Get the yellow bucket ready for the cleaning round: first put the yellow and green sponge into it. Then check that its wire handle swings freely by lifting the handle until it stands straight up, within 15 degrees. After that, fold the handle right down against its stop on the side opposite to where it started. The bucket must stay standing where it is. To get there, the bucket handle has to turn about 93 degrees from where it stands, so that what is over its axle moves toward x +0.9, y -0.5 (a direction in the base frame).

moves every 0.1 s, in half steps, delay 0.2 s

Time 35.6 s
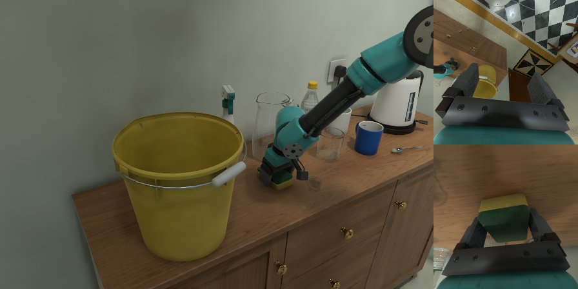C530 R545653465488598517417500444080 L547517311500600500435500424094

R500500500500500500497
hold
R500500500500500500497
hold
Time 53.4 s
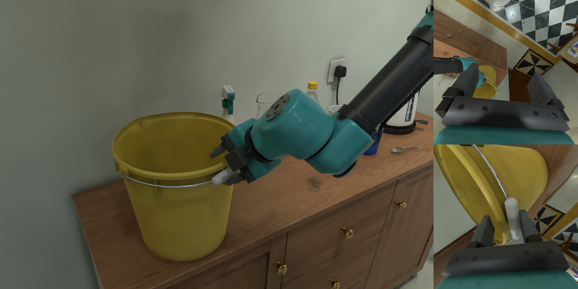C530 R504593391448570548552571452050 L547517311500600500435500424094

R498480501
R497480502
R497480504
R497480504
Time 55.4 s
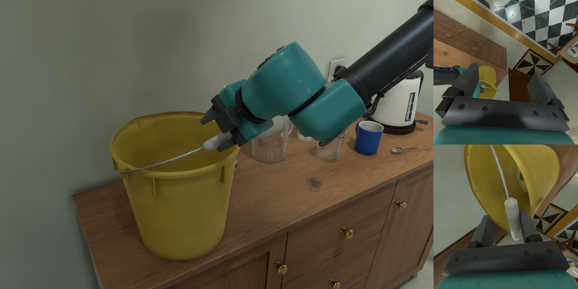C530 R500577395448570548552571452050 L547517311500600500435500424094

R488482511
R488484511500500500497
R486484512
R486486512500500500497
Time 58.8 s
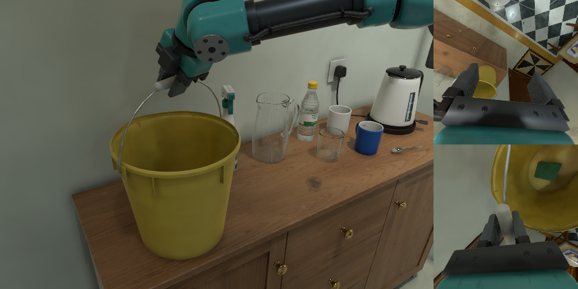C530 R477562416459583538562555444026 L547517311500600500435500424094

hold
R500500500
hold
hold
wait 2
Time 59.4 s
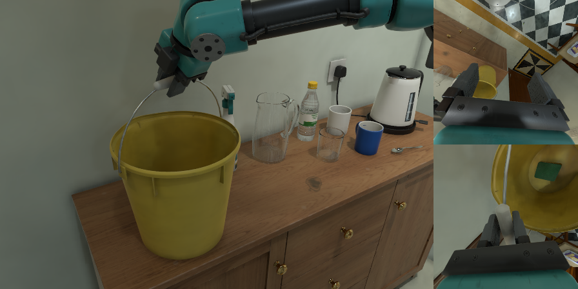C530 R477562416460584537562555444026 L547517311500600500435500424094

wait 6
R497500504500500500497
R492500507500502500496
R488502511
R486502512
R484504513
R483504514
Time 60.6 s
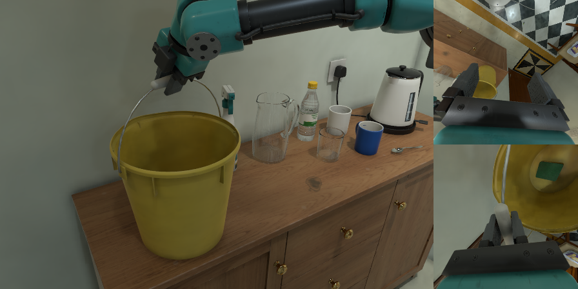C530 R476562417460584538561555443022 L547517311500600500435500424094

R482506517
R483506519
R484506516
R484508513
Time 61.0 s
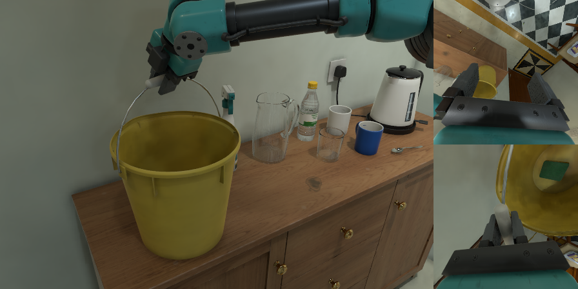C530 R471563421460584538562555443022 L547517311500600500435500424094

R488506511
R491504508
hold
R498500501
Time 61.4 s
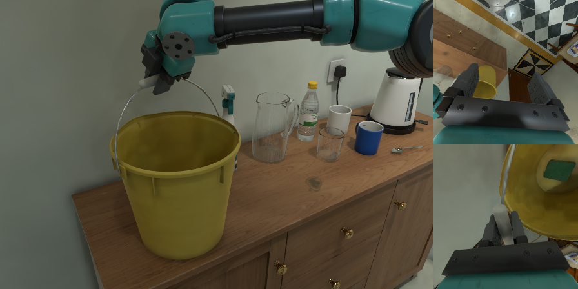C530 R468564424460584538561555443022 L547517311500600500435500424094

hold
hold
R500500500500500500497
R500500500500500500496
hold
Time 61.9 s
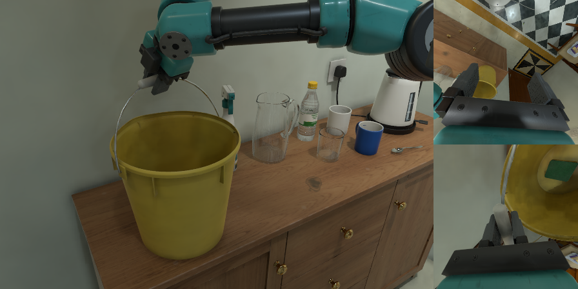C530 R468564425460584538561555443022 L547517311500600500435500424094

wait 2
R497502502500500500496
R492504507500500500509
R488506511501500502500
R486508512
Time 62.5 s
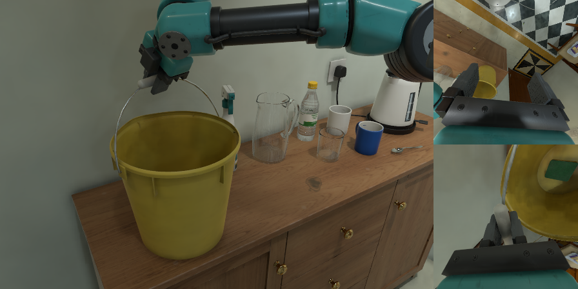C530 R467564425460584538562555443020 L547517311500600500435500424094

R484510513502500503500
R484512516
R482514517504500503500
R482516517504500503500
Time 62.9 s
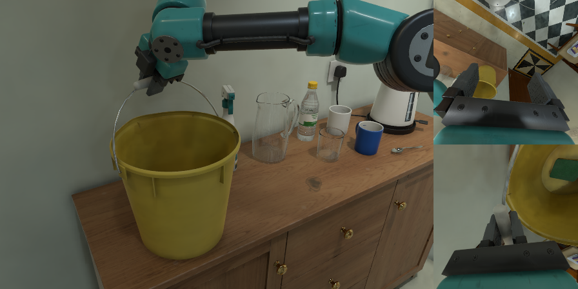C530 R464566428459583538561556444020 L547517311500600500435500424094

R482516517502500503500
R482518517502500503500
R484516516504500503500
R487514514504500503500
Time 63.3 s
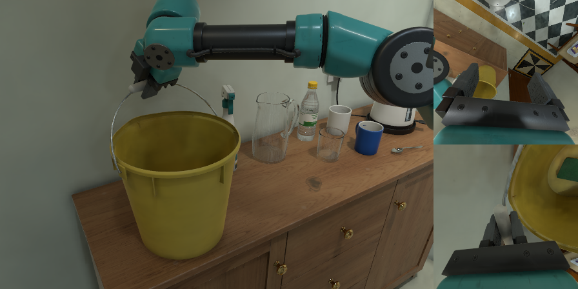C530 R460570431457581540560558445021 L547517311500600500435500424094

R488514511
R491512509501500502500
hold
R498502501
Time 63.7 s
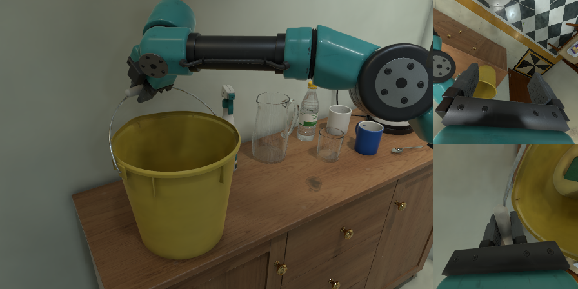C530 R457573434456580541559560446020 L546517311500600500435500424094

hold
hold
R498504501
R496508505501500502500
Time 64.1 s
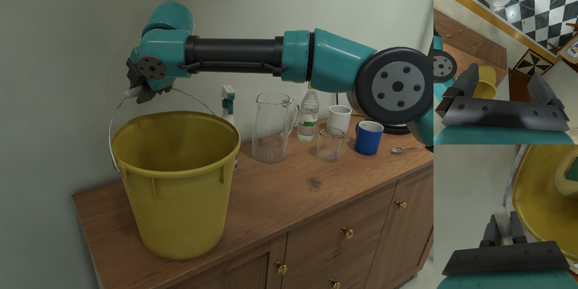C530 R457573435456580541558561446020 L547517311500600500435500424094

R492512507
R491514509504500503500
R488518511
R490520510502500503500
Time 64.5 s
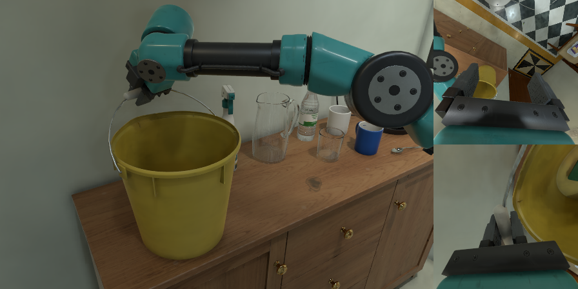C530 R456575436455579542558561446021 L546517311500600500435500424094

R489522509
R490518510504500503500
R489522509
R491520508502500503500
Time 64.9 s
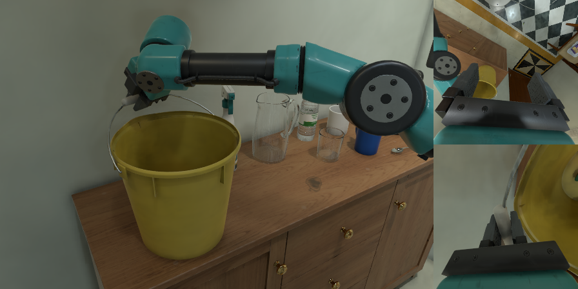C530 R454580438454577543557563447020 L546517311500600500435500424094

R492518507
R496516505
R496514505503500501500
R497510504503500501515
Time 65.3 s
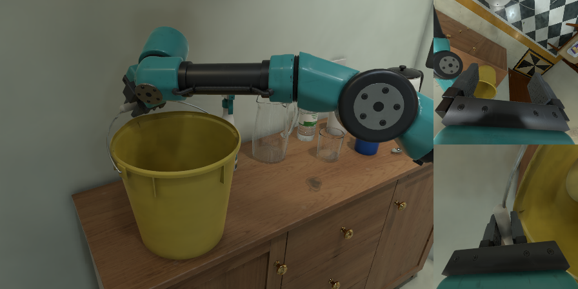C530 R452584439452576544556565448021 L546517311500600500435500424094

R498506501501500502504
hold
hold
R500498500500500500505
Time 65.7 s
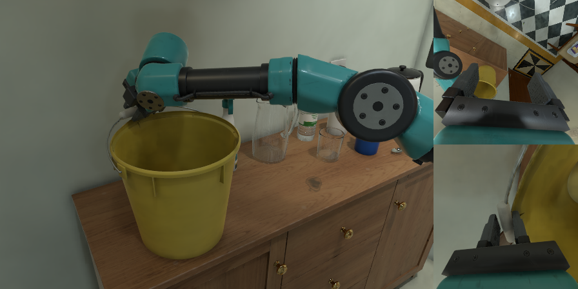C530 R451586440452575545555566449025 L547517311500600500435500424094

hold
hold
hold
R500500500500500500505
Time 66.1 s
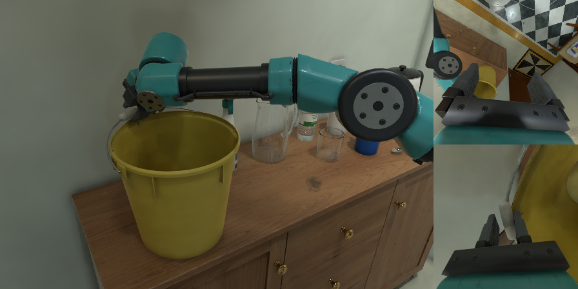C530 R451586440452575545555566449030 L547517311500600500435500424094

hold
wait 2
R502496499
R505494497
R508488493
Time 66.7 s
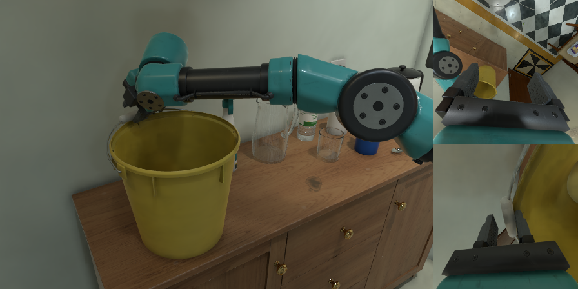C530 R451586440452575545555566449035 L547517311500600500435500424094

R510486490
R511486487
R512486489
R511488491
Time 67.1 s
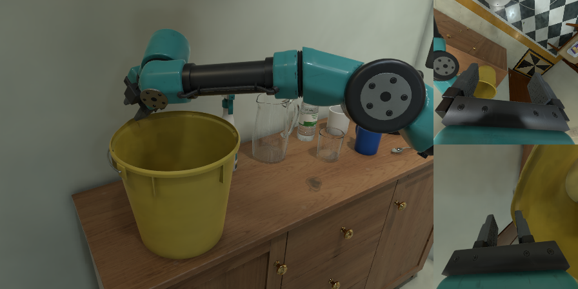C530 R453584438452575545555566449035 L547517311500600500435500424094

R511486491
R509490492
R506492494
hold
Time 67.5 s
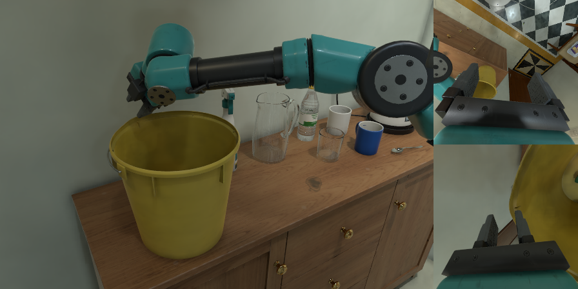C530 R455581436452575545555566449035 L547517311500600500435500424094

hold
hold
R506492494
R512482489500500500510
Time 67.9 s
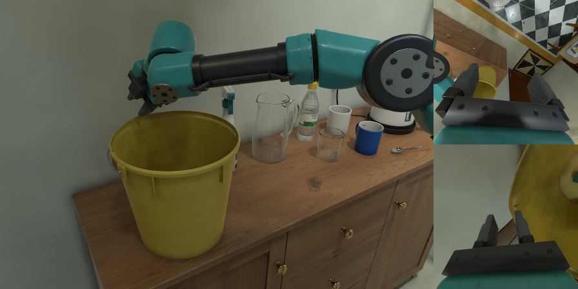C530 R456580436452575545555566449035 L547517311500600500435500424094

R520470482
R526464476500498500518
R534454467
R542452460500500500511
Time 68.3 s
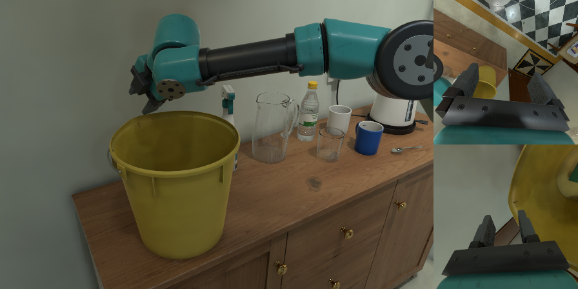C530 R459575433452575545555566449049 L547517311500600500435500424094

R547452458
R548454455499500498511
R548460455
R550462454500500500511
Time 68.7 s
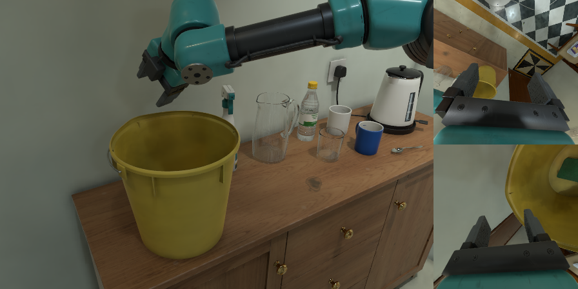C530 R468565424451575545555566450069 L547517311500600500435500424094

R553464452
R552466450499500498511
R554468449
R554474449
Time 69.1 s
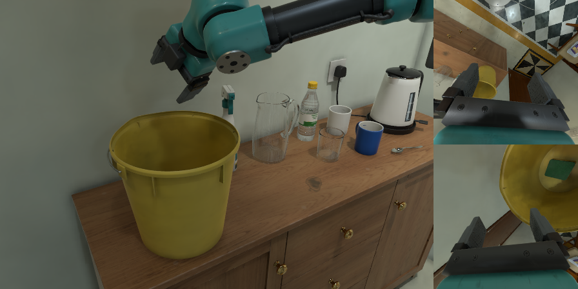C530 R479557414451575545555566450089 L547517311500600500435500424094

R555478451
R555482451
R551484456
R541488463
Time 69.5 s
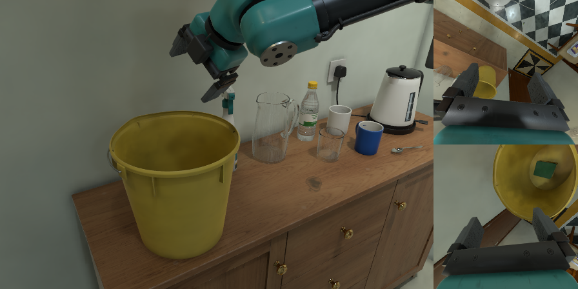C530 R491551403452575545556566449094 L547517311500600500435500424094

R530492472
R521496479
R510498490
hold
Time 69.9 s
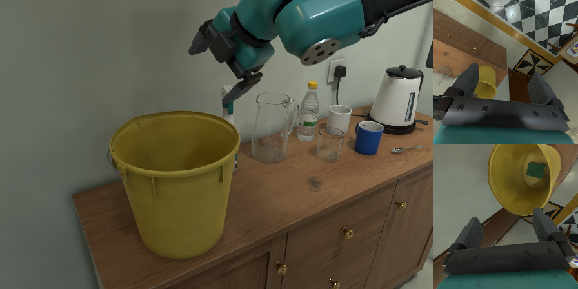C530 R499549396452575545556566449094 L547517311500600500435500424094

hold
hold
hold
hold
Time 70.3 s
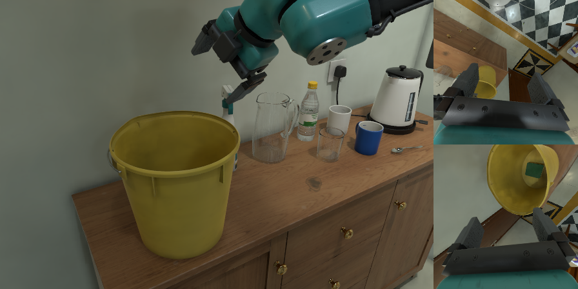C530 R501549395452575545556566449094 L547517311500600500435500424094

hold
hold
hold
hold
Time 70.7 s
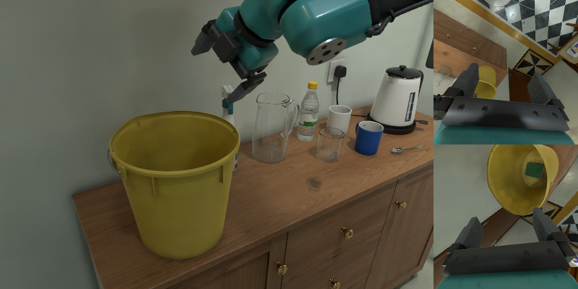C530 R501549395452576545556566449094 L547517311500600500435500424094

done
